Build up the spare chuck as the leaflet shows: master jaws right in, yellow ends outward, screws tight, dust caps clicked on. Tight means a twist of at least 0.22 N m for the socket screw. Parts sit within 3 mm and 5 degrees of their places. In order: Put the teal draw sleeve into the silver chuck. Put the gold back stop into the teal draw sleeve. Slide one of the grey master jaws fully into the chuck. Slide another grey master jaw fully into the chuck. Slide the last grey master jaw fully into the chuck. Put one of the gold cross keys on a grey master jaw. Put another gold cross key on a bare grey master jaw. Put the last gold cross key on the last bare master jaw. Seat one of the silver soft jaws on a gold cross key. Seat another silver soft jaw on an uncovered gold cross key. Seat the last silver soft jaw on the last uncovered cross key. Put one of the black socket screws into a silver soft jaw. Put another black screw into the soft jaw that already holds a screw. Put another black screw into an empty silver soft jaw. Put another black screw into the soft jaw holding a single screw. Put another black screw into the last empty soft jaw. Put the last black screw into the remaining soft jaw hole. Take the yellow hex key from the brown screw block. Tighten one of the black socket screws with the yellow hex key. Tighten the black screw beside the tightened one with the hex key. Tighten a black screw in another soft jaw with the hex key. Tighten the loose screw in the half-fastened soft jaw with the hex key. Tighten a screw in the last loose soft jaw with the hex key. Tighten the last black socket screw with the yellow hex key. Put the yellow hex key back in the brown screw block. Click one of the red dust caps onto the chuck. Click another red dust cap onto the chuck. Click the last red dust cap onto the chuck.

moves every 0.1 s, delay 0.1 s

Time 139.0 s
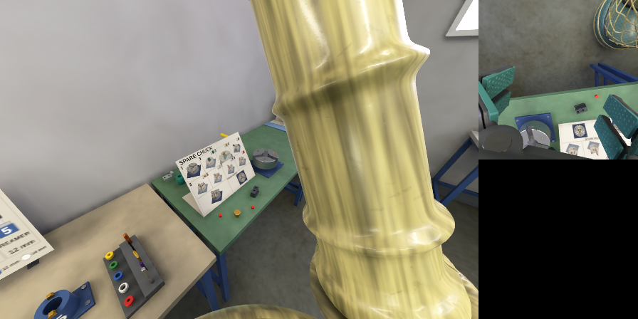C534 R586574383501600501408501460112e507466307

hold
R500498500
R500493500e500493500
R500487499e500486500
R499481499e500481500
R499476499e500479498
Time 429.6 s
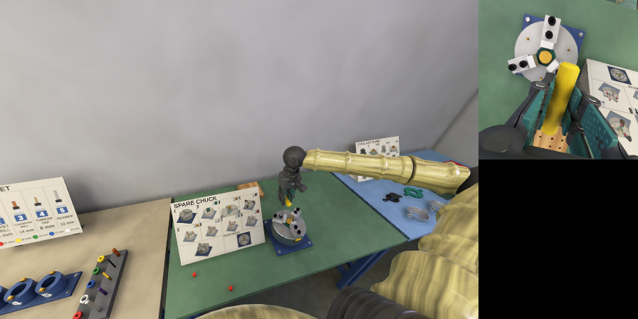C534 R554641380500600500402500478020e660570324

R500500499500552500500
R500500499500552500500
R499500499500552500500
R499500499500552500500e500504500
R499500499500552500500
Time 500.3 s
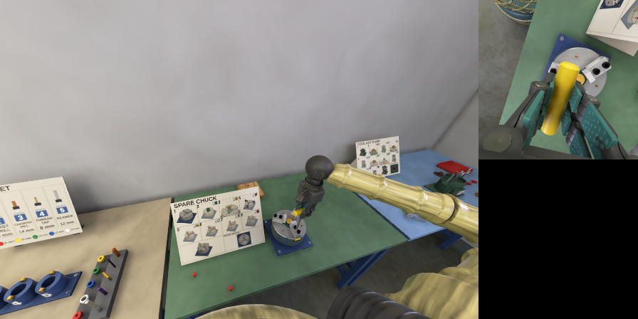C534 R569639361500600500455500589020e671594298

R500499498500448500500
R500499498500448500500
R500499498500448500500
R499499497500448500500
R499499497500449500500
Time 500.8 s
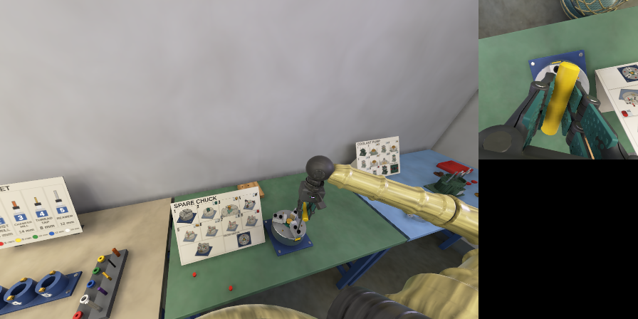C534 R570639360500600500403500522020e672594297

R500499497501450500500
R500499498501454500500
R500499497500461500500
R500499498500471500500
R500499498500480500500
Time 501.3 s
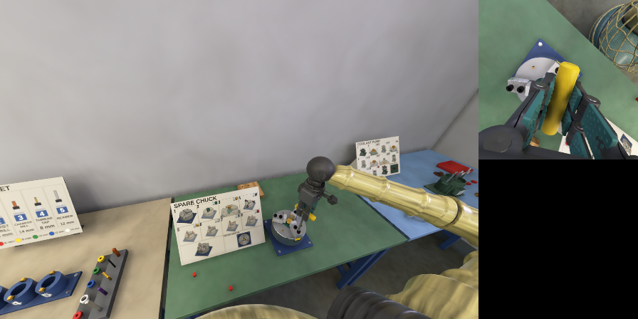C534 R570639358500600500424500435020e672594296

R500499499500490500500
R499500499500497500500
hold
hold
hold
R500501500
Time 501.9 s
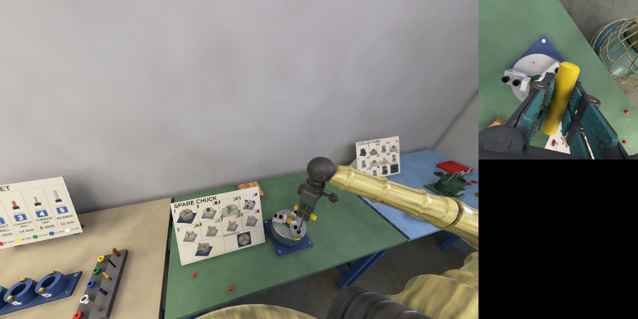C534 R570639358500600500433500426020e672595296

R500503500
R500503500
R500502500500504500500
R500502500500522500500
R500502500500541500500
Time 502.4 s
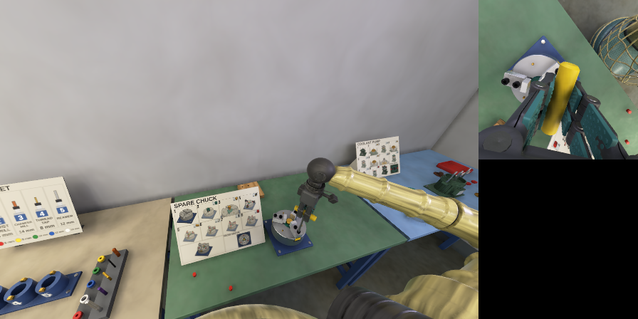C534 R570640358500600500428500430020e672595296

R501502500500550500500
R501502500499552500500
R501502500499552500500
R500502499499552499500
R500502499499553499500
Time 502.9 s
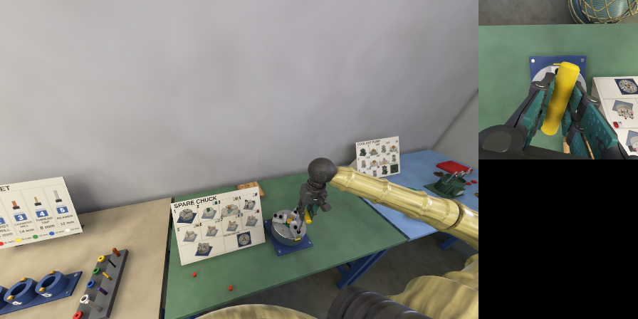C534 R571640359500600500401499515020e672596295

R500503499499553500500
R501503499499553500500
R500503498499553500500
R500503498499553500500
R500503498499552500500
